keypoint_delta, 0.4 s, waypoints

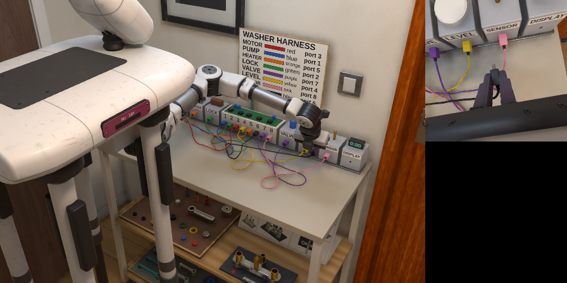R 354 864 1333, 25 88 41, 85 0 -52, 13. Base. Camera 965, -1 52 85, 100 1 0

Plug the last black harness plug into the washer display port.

R598517480516500491494500502 B500500500
